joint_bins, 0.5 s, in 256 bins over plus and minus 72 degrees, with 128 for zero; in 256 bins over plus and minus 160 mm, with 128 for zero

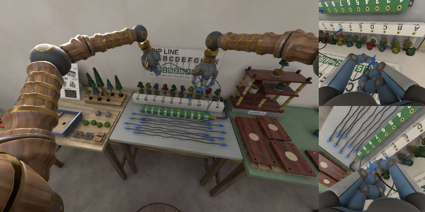R joints 27 111 -107 74 116 -81 40, 805 -148 240, -2 -1 -100, 100 3 -2, 0, tips 0 33 124, 16 0 176, 0 -29 67, -13 1 176. L joints 34 103 -93 71 106 -68 -9, 906 157 275, 28 -27 -92, -65 66 -39, 0, tips 0 -32 123, 11 0 174, 0 28 67, -17 0 178. Torso joints 229. Base. Camera 121 15 699, 72 12 -69, 16 -99 0

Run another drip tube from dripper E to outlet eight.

144 127 126 179 73 165 179 0 128 128 128 128 128 128 128 128 128 128 128 128 139 118 122 161 106 164 153 0 128 128 128 128 128 128 128 128 128 128 128 128 128 128 128 128
